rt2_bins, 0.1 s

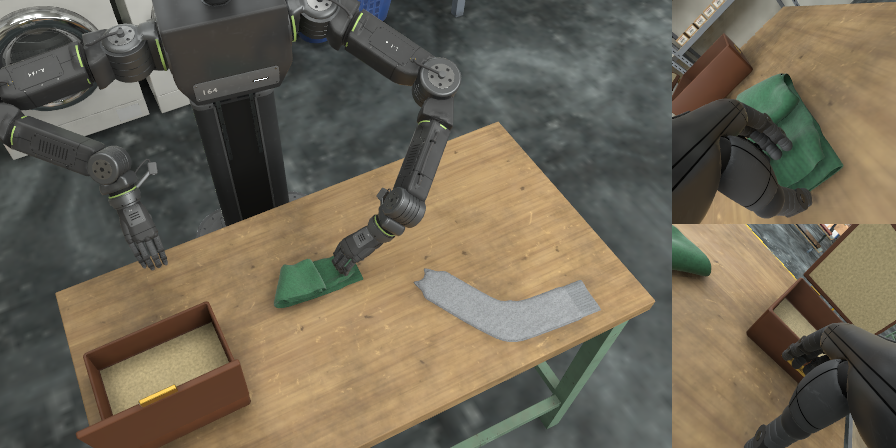R 392 -266 132, 5 1 -100, 98 21 5, 79, tips 12 -6 105, 18 85 105, 3 85 105, -11 86 102, -23 85 87. L 494 143 30, -5 -10 -99, -7 99 -10, 38, tips 12 -14 105, 18 -65 105, 3 -65 105, -10 -65 102, -23 -66 92. Base. Camera 1287 -103 1309, -57 15 -81, 30 95 -3

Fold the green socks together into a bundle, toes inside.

0 128 128 128 128 128 128 6 128 128 128 128 128 128 128 128 128 128 128 128 128 128 128 128 128 125 129 128 128 134 128 128 128 128 128 128 128 128 128 128 128 128 128 128 128 128 128 128
